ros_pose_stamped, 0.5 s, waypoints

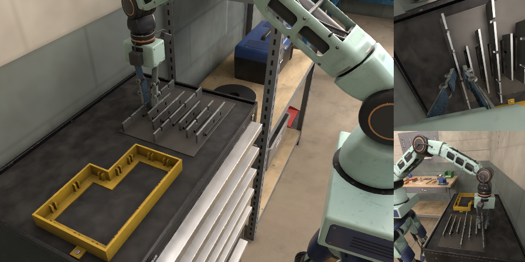R 632 -160 36, 0 0 -100, -100 8 0, 22. Base. Camera 143 624 604, 32 -73 -61, -92 -39 -1
pose: {position: {x: 0.6321, y: -0.1599, z: 0.0360}, orientation: {x: 0.678, y: -0.735, z: 0.001, w: 0.002}}
gripper: {position: 0.0215}
base: {forward: 0.0000, left: 0.0000, turn_left: 0.000}

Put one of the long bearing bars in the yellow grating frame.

pose: {position: {x: 0.6320, y: -0.1598, z: 0.0362}, orientation: {x: 0.678, y: -0.735, z: 0.001, w: 0.002}}
gripper: {position: 0.0010}
